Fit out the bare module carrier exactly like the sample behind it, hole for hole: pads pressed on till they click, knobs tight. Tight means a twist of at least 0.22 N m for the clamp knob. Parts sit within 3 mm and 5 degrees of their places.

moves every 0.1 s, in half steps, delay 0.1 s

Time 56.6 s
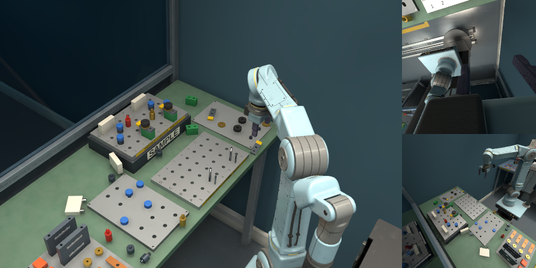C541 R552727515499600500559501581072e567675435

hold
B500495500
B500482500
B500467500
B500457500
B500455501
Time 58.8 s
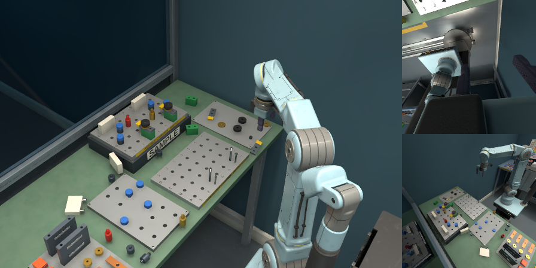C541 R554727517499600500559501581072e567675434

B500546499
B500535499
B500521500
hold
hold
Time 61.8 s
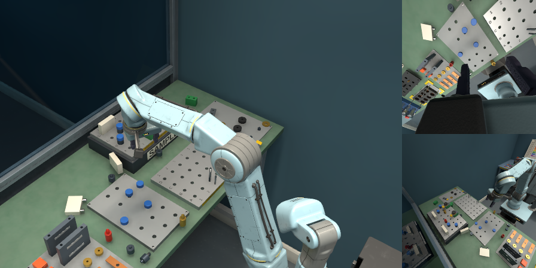C541 R452732498491597521592500538061e522686443

R386550498509520504497
R386550498509520504500
R388550499510518502500
R399546499508518501500
R407542500507516503500
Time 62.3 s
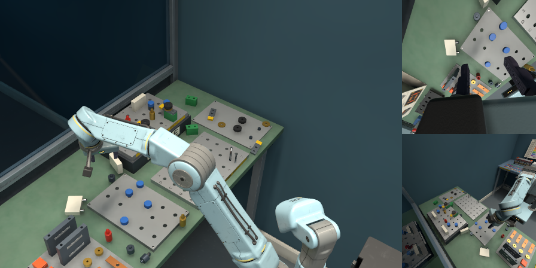C541 R419747497495595531598499519058e495704447

R410552497507516503500
R418568494508516501497
R431588495506512500500
R445606501504508502500
R467614506504506502500
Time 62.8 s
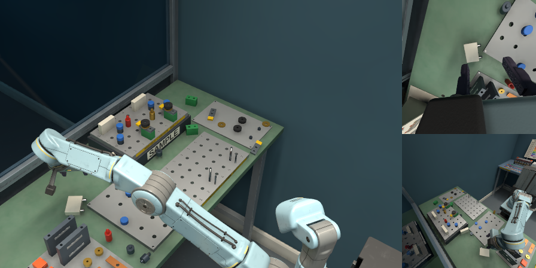C541 R399765495498593536600499507055e474730447

R483620504502502501500
R494604500e497514512
R500574500
R500544500
R500516500
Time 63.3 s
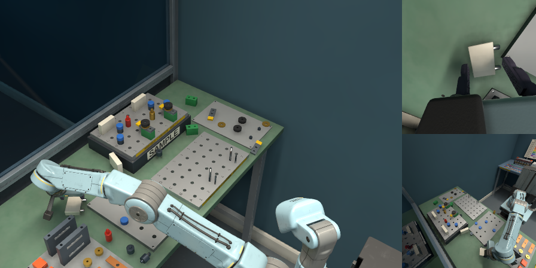C541 R396792496499593537600500505055e472736449

hold
hold
hold
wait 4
R501512498497500501500
R502524496497502503500
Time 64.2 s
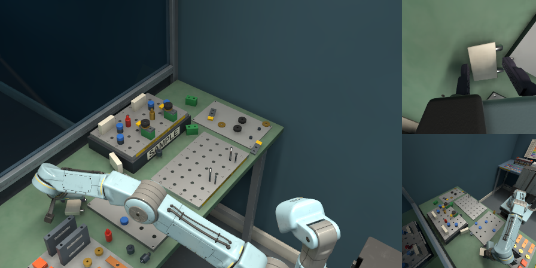C541 R396793496498593537600500505055e473735450

R502530496497502501500
R499526497
R501518498
R503508499500500500487
hold
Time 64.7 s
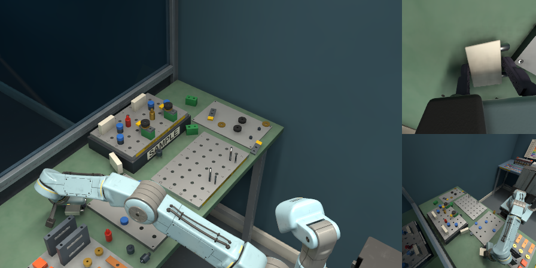C541 R396799496498593535600501504054e472736450

hold
hold
hold
hold
R500496500500500500490
R504478502497504501500
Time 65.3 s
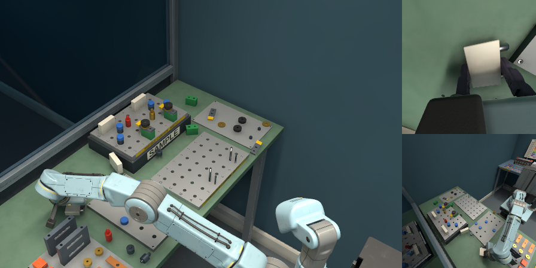C541 R396799496498593535600501504049e472736450

R511458500491512501500
R528454501473534502500
R545462501454556507500
R553476503447566513500
R554484501448568520500
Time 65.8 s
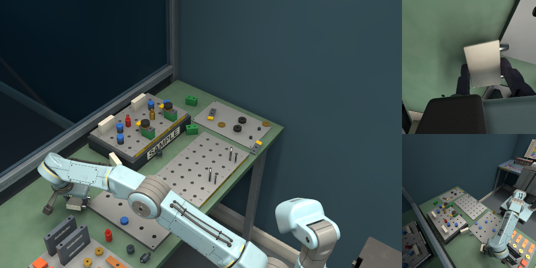C541 R405789496500600506594502465049e478732458

R549488501452566528500
R549486503454568533500
R544486503459566537500
R541486506466562540500
R540486508472560540500e602436530
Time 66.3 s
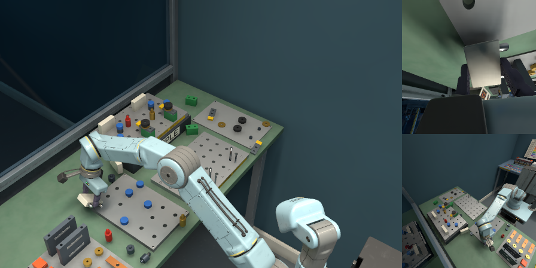C541 R416786497468592478560502420049e502713469

R539486510479558541500
R533486509483552541500
R528488510490542535500
R524490510496534526500
R522494509496532524500
